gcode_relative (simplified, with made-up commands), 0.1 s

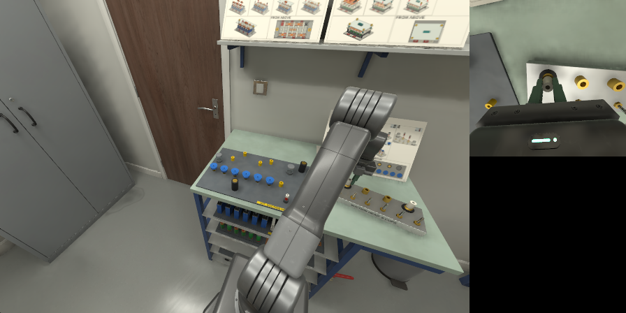R 618 -266 943, 0 0 -100, -5 -100 0, 19. Base. Camera -87 29 1533, 73 28 -63, 36 -93 0

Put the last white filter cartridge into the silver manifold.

G91 G1 X0.0 Y0.0 Z0.0 A0.0 B0.0 C0.0 S10.6
